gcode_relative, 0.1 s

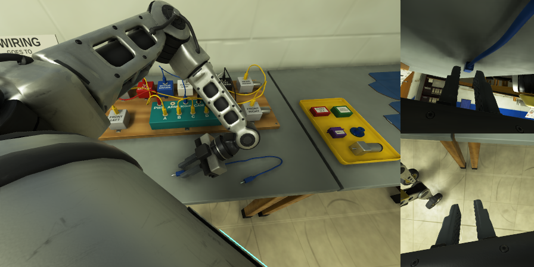R 363 -395 202, 16 26 -95, 84 -54 0, 21. L 221 187 24, -63 52 -57, -64 -77 0, 21. Base. Head 35 53. Camera 100 42 451, 49 35 -80, 58 -82 0

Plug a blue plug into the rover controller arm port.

T2 G91 G1 X-1.1 Y1.0 Z-2.4 A0.1 B-0.1 C0.2 S21.4
